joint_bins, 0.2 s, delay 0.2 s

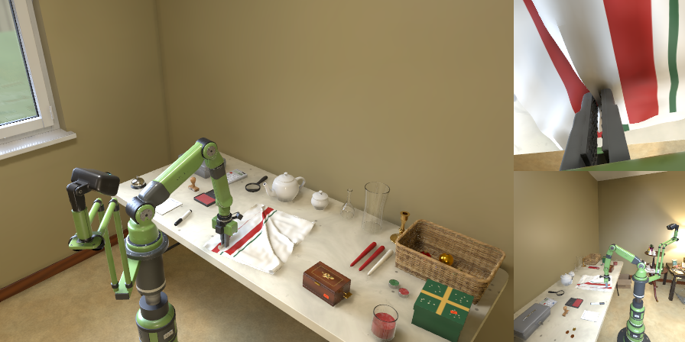R joints -39 57 112 -4 13 -15, 283 230 -1, -1 -2 -100, 79 -61 0, 8. Camera 363 -1301 1153, 3 89 -45, 100 -4 0

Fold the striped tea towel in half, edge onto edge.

130 129 127 128 128 126 4
